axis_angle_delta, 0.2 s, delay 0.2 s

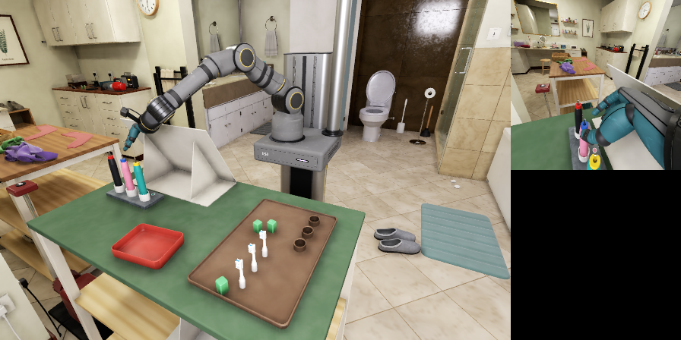R 538 -375 217, 47 -46 -75, -66 -75 5, 18, tips 12 18 104, 12 61 105, 6 36 62. Base. Camera 1044 420 507, -78 -46 -43, -49 87 -4

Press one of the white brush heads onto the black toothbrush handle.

position: 2.4 9.2 5.1; rotation: 0.05 0.06 1.00 13.1; gripper: 1.9; thumb: 0.0 0.0 0.0; index: 0.0 0.0 0.0; middle: -0.1 0.0 -0.1
base: 0.0 0.0 0.0
